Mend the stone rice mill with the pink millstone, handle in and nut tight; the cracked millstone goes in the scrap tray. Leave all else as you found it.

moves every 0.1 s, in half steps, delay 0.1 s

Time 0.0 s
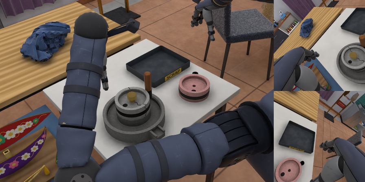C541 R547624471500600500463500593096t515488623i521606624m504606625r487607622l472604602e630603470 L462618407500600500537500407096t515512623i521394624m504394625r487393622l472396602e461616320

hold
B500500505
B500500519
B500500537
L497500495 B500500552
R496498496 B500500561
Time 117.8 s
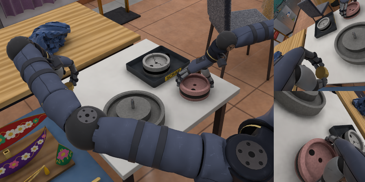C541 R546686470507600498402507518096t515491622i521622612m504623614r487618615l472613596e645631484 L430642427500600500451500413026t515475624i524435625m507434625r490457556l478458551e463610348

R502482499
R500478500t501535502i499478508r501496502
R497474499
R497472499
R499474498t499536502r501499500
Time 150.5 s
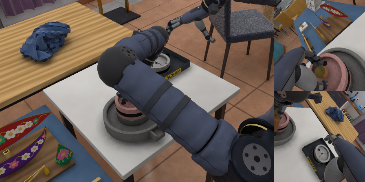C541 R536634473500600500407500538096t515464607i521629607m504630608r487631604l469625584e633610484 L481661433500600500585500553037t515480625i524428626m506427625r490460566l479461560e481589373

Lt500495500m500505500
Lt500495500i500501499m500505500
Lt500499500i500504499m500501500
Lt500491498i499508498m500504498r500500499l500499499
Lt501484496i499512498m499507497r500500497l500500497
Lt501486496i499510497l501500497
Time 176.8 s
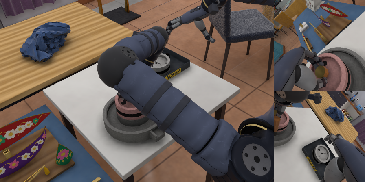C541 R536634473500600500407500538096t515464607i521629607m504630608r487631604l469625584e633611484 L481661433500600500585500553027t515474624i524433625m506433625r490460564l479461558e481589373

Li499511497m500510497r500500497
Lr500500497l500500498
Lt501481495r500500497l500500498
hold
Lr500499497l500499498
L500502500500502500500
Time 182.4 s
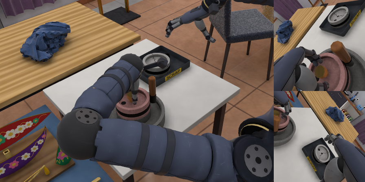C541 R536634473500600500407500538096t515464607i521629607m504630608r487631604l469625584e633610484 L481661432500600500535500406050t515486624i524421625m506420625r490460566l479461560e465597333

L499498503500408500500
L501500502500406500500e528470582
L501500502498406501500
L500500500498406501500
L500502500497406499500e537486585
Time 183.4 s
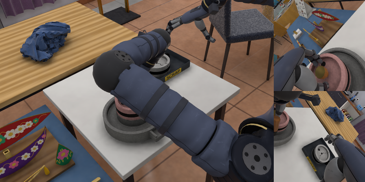C541 R536634473500600500407500538096t515464607i521629607m504630608r487631604l469625584e633610484 L481661433499600500590501543050t515486624i524421625m506420625r490460566l479461560e479590370

L502502499499486498500
hold
L500500500500500500500
Lt500499500i500501500m500501500
Lt500495500i500505500m500505500
hold
Lt500495500i500505500m500505500
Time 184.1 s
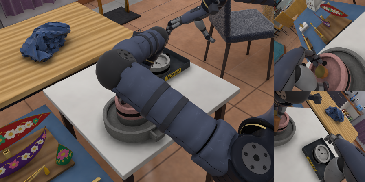C541 R536634473500600500407500538096t515464607i521629607m504630608r487631604l469625584e633610484 L481661433500600500585500553047t515484624i524423625m506422625r490460566l479461560e480591373

Lt500496500i500505500m500505500
Lt500496500i500504500m501505500
Lt500496500i500504500m501505500
Lt500496500i500504500m500505500
Lt500496500i500504500m500505500
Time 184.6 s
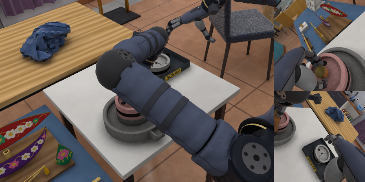C541 R536634473500600500407500538096t515464607i521629607m504630608r487631604l469625584e633610484 L481661433500600500585500553032t515477624i524430625m507430625r490460566l479461560e480591373

Lt500499500i499500500m499500500
Lt500493498i499503499m500503498l500499499
Lt501485496i499506498m500507497r500500497l500500498
Lt501480494i499510497m500510496l501500497
Lt501482495r500500497l501500497
Lt501482495r500500497
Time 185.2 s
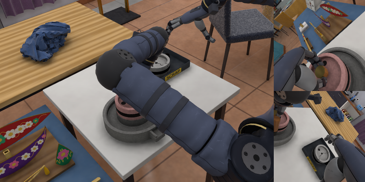C541 R536634473500600500407500538096t515464607i521629607m504630608r487631604l469625584e633610484 L481661433500600500585500553027t515474624i524433625m506433625r490460563l479461557e480591373

L500498500r500500497l500500498
Lr500500497l500500498
hold
Lr500499497l500499498
hold
L500496500
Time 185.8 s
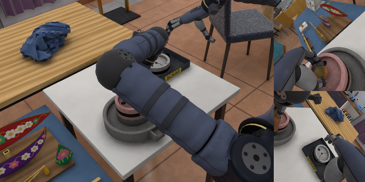C541 R536634473500600500407500538096t515464607i521629607m504630608r487631604l469625584e633610484 L481661433500600500585500553027t515474624i524433625m506433625r490460559l479461554e480591373

Lr500499498l500499498
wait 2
L500498500r499499499l500499500
L500500500500502500500
L502500499500518500500
L500498500500536500500
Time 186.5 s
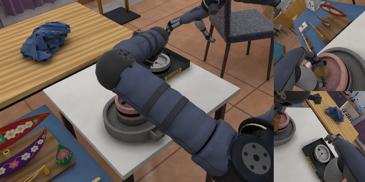C541 R536634473500600500407500538096t515464607i521629607m504630608r487631604l469625584e633610484 L481661433500600500586500551026t515474624i524433625m506433625r490458556l478458551e480591373

L500498500500554500500e488488465
L500498500500568500500
L500498500500576500500
L500498500500576500500e473496439
L500498500502576499500
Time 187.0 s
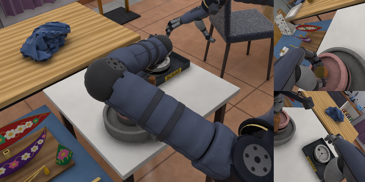C541 R536634473500600500407500538096t515464607i521629607m504630608r487631604l469625584e633611484 L481661433500600499600500495026t515474624i524433625m506433625r490458556l478458551e475589363

L500498500502574499500
L500498500500574500500e472516433
L500498500500576500500
L500498500502576499500e476524432
L500498500502576499500
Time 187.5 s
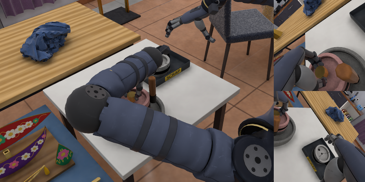C541 R536634473500600500407500538096t515464607i521629607m504630608r487631604l469625584e633610484 L481661433500600500572500431026t515474624i524433625m506433625r490458556l478458551e468593345

L500498500500576500500
L500498500500576500500e488526455
L502498499502576499500
L502498499502576499500
L500500500500576500500
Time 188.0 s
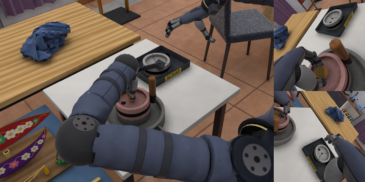C541 R536634473500600500407500538096t515464607i521629607m504630608r487631604l469625584e633611484 L481661433501600500510500400026t515474624i524433625m506433625r490458556l478458551e464600332

L500500500501576502500
L500498500501576502500
L500498500500576500500e494530532
L502500499500578500500
L502498499500574500500
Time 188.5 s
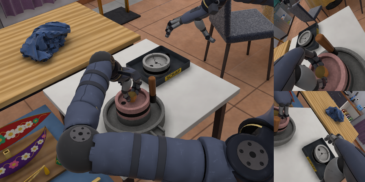C541 R536634473500600500407500538096t515464607i521629607m504630608r487631604l469625584e633610484 L481661433500600500443500418026t516474624i524433625m506433624r490458556l478458551e461610335

L503498501500560500500
L503500501500542500500
L502498499500522500500e503498519
hold
hold
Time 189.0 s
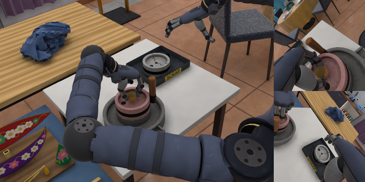C541 R536634473500600500407500538096t515464607i521629607m504630608r487631604l469625584e633610484 L481661433500600500415500447026t516474624i524433625m506433624r490458556l478458551e461614345

hold
Lt500486497i499507499m500506499
Lt500495499i500502500m500502500
Lt500501500i500499500m500499500
Lt500502500i500498500m500498500
Lt500503500i500497500m500497500
Lt500503500i500496500m500496500
L500500500t500509500i500491500m500490500r500500503l501502502
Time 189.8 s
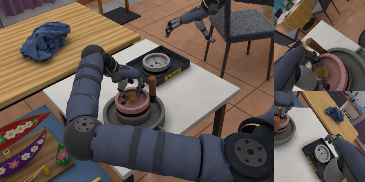C541 R536634473500600500407500538096t515464607i521629607m504630608r487631604l469625584e633610484 L481661433500600500415500447033t516478624i524430625m506431625r490458556l478458551e461614345

Lt500507500i500492500r500501504l500501503
Li500494500r500502507l501502506
Lr500500504l500500504
Lr500500504l500500502
Ll500500502
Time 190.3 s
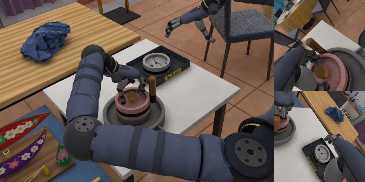C541 R536634473500600500407500538096t515464607i521629607m504630608r487631604l469625584e633610484 L481661433500600500415500447049t515485624i524421625m506421625r490459563l478460557e461614345

L500500500500496500500r500500502
L500500500500478500500r500500502
L500500500500456500500l500500501
L499498498500434500500r500501501e499478449
L501498497500418500500
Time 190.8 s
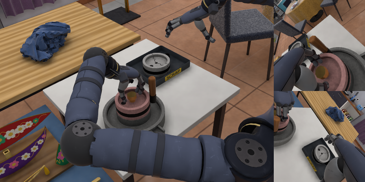C541 R536634473500600500407500538096t515464607i521629607m504630608r487631604l469625584e633610484 L481661433500600500430500429049t515485624i524421625m506421625r490459566l478460559e461613341

L502498499500416500500l501501501e507456455
L503500501502420499500
L501498502503424501500e515446483
L500498500500426500500
L502498499500424500500e507476512
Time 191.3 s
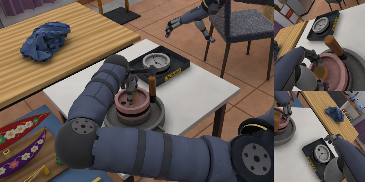C541 R536634473500600500407500538096t515464607i521629607m504630608r487631604l469625584e633610484 L481661433500600500497500400049t515485624i524421625m506421625r490460566l479461560e463601331

L502500499500418500500e496512524
L498502501500412500500
L497500502500408500500
L501498502500406500500
L503500501498406501500
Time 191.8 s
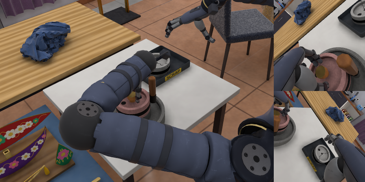C541 R536634473500600500407500538096t515464607i521629607m504630608r487631604l469625584e633610484 L481661433500600501569500428049t515485624i524421625m506421625r490460566l479461560e465598339

L501500502498406501500e533474590
L498500501497406499500
L500500500497406499500e542480585
L502502499497404499500
L502500499498406501500e536500569
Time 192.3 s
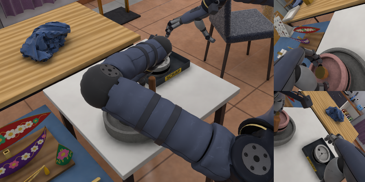C541 R536634473500600500407500538096t515464607i521629607m504630608r487631604l469625584e633610484 L481661433500600501600500507049t515485624i524421625m506421625r490460566l479461560e473592361

L502500499497426499500e530500552
L502500499499448498500e529488534
L502500499500472500500
hold
hold
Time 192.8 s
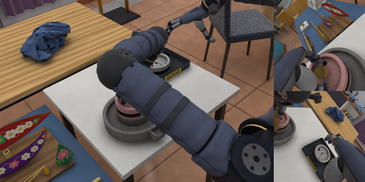C541 R536634473500600500407500538096t515464607i521629607m504630608r487631604l469625584e633611484 L481661433500600500583500555049t515485624i524421625m506421625r490460566l479461560e480590373

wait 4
L500502500
hold
hold
hold
Lt500495500i500505500m500505500
hold
Li500505500m500505500
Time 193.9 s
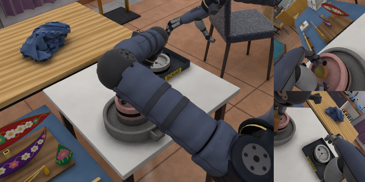C541 R536634473500600500407500538096t515464607i521629607m504630608r487631604l469625584e633611484 L481661433500600500584500555047t516484624i524422625m506422625r490460566l479461560e480591374

Lt499496500i500505500m500505500
Lt499496500i500505500m500505500
Lt500496500i500504500m500505500
Lt500496500i500504500m500505500
Lt500496500i500504500m500505500
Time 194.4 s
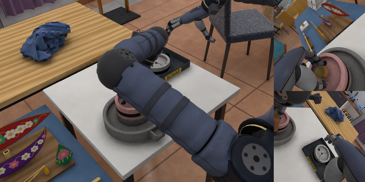C541 R536634473500600500407500538096t515464607i521629607m504630608r487631604l469625584e633611484 L481661433500600500584500555032t515478624i524430625m506431625r490460566l479461560e480591374

Lt500496500i500505500m500499500
Lt501493499i499503500m500503499
Lt502477493i498510497m500511495r500500498l500500498
Lt503469488i498515495m499516493r500500497
Lt503470489l501500497
Lt503470489i498516495m500517494r500500497l501499497
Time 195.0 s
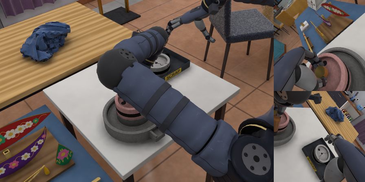C541 R536634473500600500407500538096t515464607i521629607m504630608r487631604l469625584e633611484 L481661433500600500584500555026t515474624i524433625m506433625r490460564l479461558e480591374

Lm500516494r500500497
Lr500500497l500500498
Lr500500497l500500498
L500500500500508500500
L500500500500526500500r500499497l500499498
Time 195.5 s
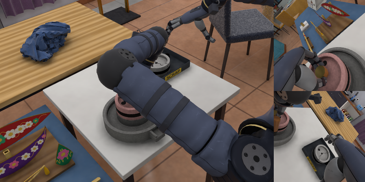C541 R536634473500600500407500538096t515464607i521629607m504630608r487631604l469625584e633611484 L481661433500600500584500555025t515474624i524434625m506434625r490460560l479461554e480591374

L499500498500542500500e490488476
L499500498500546500500
L500500500500546500500t503469488r500499498l500499499
L500500500500546500500t503467487i497517494m500516493
L500500500500546500500r500499499l500499499
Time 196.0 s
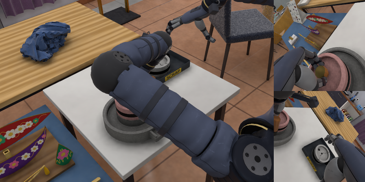C541 R536634473500600500407500538096t515464607i521629607m504630608r487631604l469625584e633610484 L481661433500600500597500523025t515474624i524433625m505434625r490459557l478459552e477589368

L500500500500546500500r500498499e485496465
L500500500500546500500
L500500500500546500500
L500500500502546499500
L500500500502546499500
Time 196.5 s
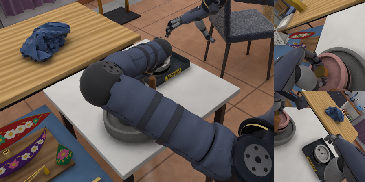C541 R536634473500600500407500538096t515464607i521629607m504630608r487631604l469625584e633610484 L481661433499600500598500479025t516474624i523433625m505434625r490457556l478458551e473589358

L500500500500536500500e489504467
L500500500500518500500
hold
hold
hold
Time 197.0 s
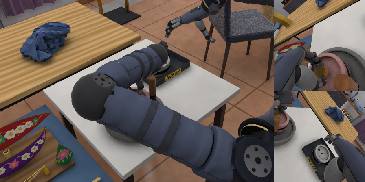C541 R536634473500600500407500538096t515464607i521629607m504630608r487631604l469625584e633611484 L481661433500600500589500455025t516474624i523433625m505434625r490457556l478458551e470590351

L500500500500520500500
L500500500500538500500
L502500499500546500500t502465486i498518494
L502500499500546500500e487512461
L500500500500546500500
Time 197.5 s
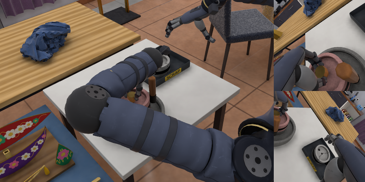C541 R536634473500600500407500538096t515464607i521629607m504630608r487631604l469625584e633610484 L481661433500600500574500433025t515473624i524433625m505434625r490457556l478458551e468592345

L500500500500544500500
L500500500502528499500
hold
L500500500500500500500
hold
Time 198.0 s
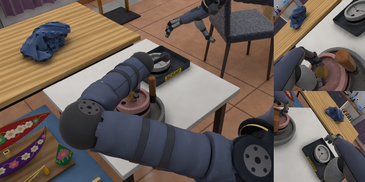C541 R536634473500600500407500538096t515464607i521629607m504630608r487631604l469625584e633610484 L481661433500600501555500416025t515473624i524434625m506434625r490457556l478458551e466596338

L500500500500502500500
L500500500500520500500
L500500500500538500500
L500500500500544500500e494512475
L500500500500546500500
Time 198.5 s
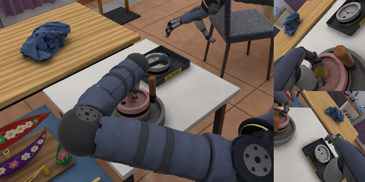C541 R536634473500600500407500538096t515464607i521629607m504630608r487631604l469625584e633610484 L481661433500600500538500408025t515473624i524434625m506434625r490457556l478458551e465597335

L500500500500546500500
L500500500500542500500
L500500500500528500500
hold
hold
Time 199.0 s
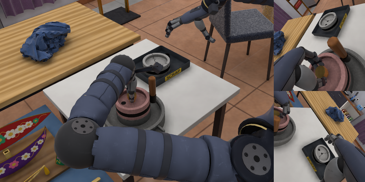C541 R536634473500600500407500538096t515464607i521629607m504630608r487631604l469625584e633610484 L481661433500600500506500400025t515473624i524434625m506434625r490457556l478458551e463601331

hold
L502500499500518500500
L503500501500538500500
L503500501500546500500t504464484i497520493m500518493
L503500501500548500500t504463484e495520508
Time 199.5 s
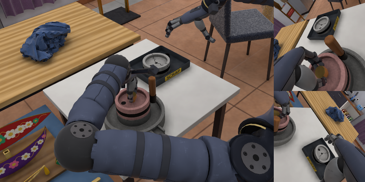C541 R536634473500600500407500538096t515464607i521629607m504630608r487631604l469625584e633610484 L481661433500600500488500401025t514473624i524434625m506434625r490457556l478458551e463603331

L503500501500548500500t505461482i496521492m500519492
L503500501500544500500t505460481m499520491
L502500499500526500500t506458480i496522491
L500500500500510500500m499520491
hold
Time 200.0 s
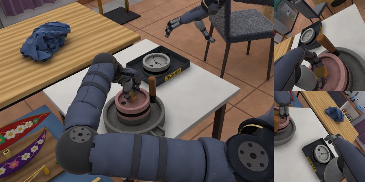C541 R536634473500600500407500538096t515464607i521629607m504630608r487631604l469625584e633611484 L481661433500600500455500410024t514473624i523434625m505434625r490457556l478458551e461609333

L501500502
L501500502500502500500
L500500500500518500500
L500500500500536500500
L501500502500546500500e499512529
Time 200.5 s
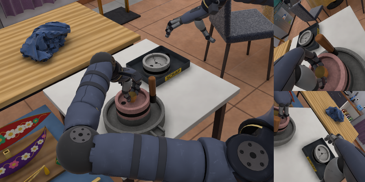C541 R536634473500600500407500538096t515464607i521629607m504630608r487631604l469625584e633611484 L481661433500600500447500415024t515473624i523434625m504435625r490457556l478458551e461610334

L501500502500546500500
L502500499500546500500
L502500499500544500500t503458480i498523491
L503500501500528500500
hold
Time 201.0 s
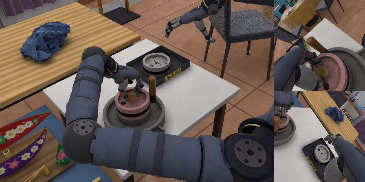C541 R536634473500600500407500538096t515464607i521629607m504630608r487631604l469625584e633610484 L481661433500600501417500444024t517473624i523434625m504436625r490457556l478458551e461614343

L502500499
Lt500458480
L502500499497502499500
L502500499500514500500
L502500499500526500500
L502500499500532500500e506498529
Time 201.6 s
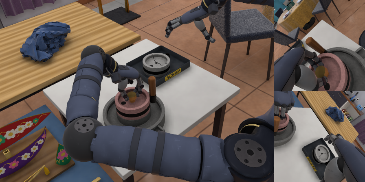C541 R536634473500600500407500538096t515464607i521629607m504630608r487631604l469625584e633610484 L481661433500600500414500449024t517473624i523434625m504436625r490457556l478458551e461614345

L502500499500530500500
L502500499500520500500
Lt499458480
hold
hold
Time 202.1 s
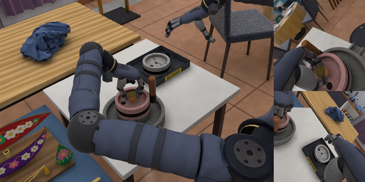C541 R536634473500600500407500538096t515464607i521629607m504630608r487631604l469625584e633611484 L481661433501600500406501467024t518473624i523434625m504436625r490457556l478458551e462615350

Lt498467487i498518494m501514494
Lt498488497i499506498m501505498
Lt500501500i500499500m500499500
Lt500502500i500498500m500498500
Lt500502500i500497500m500497500
Lt500503500i500496500m500496500
Lt498509499i500492500m501490500r500502504l501502502
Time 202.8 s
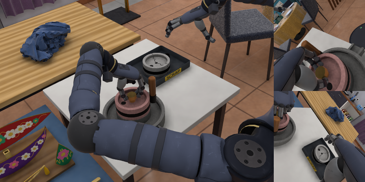C541 R536634473500600500407500538096t515464607i521629607m504630608r487631604l469625584e633611484 L481661433501600500406501467031t518477625i523430625m504433625r490457556l478458551e462615350

Lt498507499i501494500m502492500l501503503
Lt498503500r500502507l500502505
Lr500500504
Lr500500502l500500502
Lt499499500r500500502l501500502
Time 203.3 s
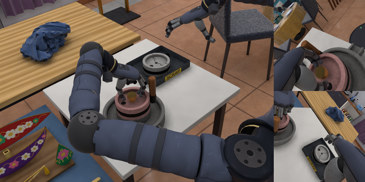C541 R536634473500600500407500538096t515464607i521629607m504630608r487631604l469625584e633611484 L481661433501600500406501467044t516483624i524424625m506424625r490459563l479461557e462615350

hold
Lr500500502l500500502
Lr500500502l500500502
L500498500498496501500t500502500i500498500m501498500
L500498500498482501500r500501501
L500500500500464500500
L502500499500444500500m500499500
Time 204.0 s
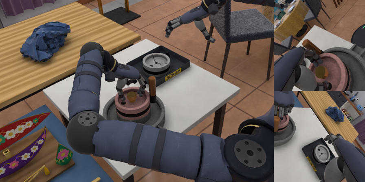C541 R536634473500600500407500538096t515464607i521629607m504630608r487631604l469625584e633611484 L481661433500600499409500458047t515484624i524422625m507422625r490460566l479461559e462614349

L499500498500428500500e494480438
L499498498503422501500
L502498499503422501500
L503500501500422500500e506464461
L503500501500422500500
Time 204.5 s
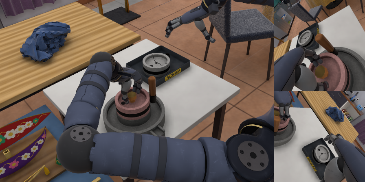C541 R536634472500600500407500538096t515464607i521629607m504630608r487631604l469625584e633611484 L481662433500600500456500410048t515485624i524422625m507422625r490460566l479461559e461610335

L502498499500422500500
L502498499502422499500
L500500500502422499500e507474512
L500500500500422500500
L499500503500420500500
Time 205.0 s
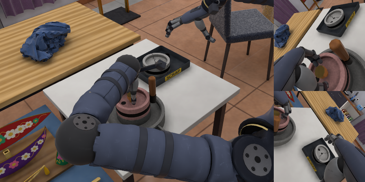C541 R536634473500600500407500538096t515464607i521629607m504630608r487631604l469625584e633610484 L481661432500600500526500404048t515485624i524422625m507422625r490460566l479461559e464599332

L499500503500422500500
L501500502500436500500
L500498500498454501500
L500500500498476501500
L500500500
